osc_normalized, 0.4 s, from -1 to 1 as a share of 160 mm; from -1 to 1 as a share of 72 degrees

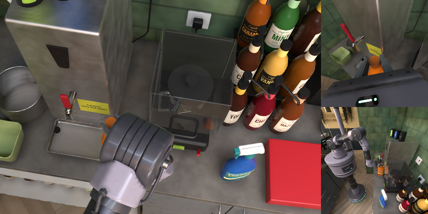R 389 391 248, 0 82 -57, 100 0 0, 38. Camera 207 -32 1303, 29 33 -90, 81 -59 4

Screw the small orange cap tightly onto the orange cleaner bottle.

[0.002, 0.005, -0.031, 0.002, 0.001, -0.143, 0.48]
